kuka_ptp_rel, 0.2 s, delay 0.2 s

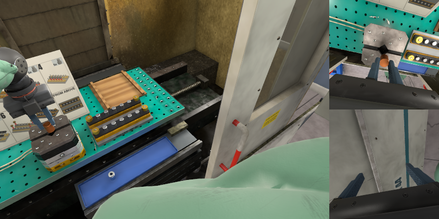R joints -28 53 -54 113 -68 -50 16, 240 -274 725, 81 8 -58, -57 -10 -81, 110. L joints 65 73 -76 106 81 -82 37, 688 515 1124, -1 -1 -100, 8 -100 1, 23. Torso joints 930. Base. Camera 135 370 1568, 64 -32 -70, -49 -87 -4

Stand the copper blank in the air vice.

L: PTP_REL {A1 -0.17, A2 -0.21, A3 -0.03, A4 -0.46, A5 -0.12, A6 0.21, A7 -0.23}
L: GRIP(0.0)
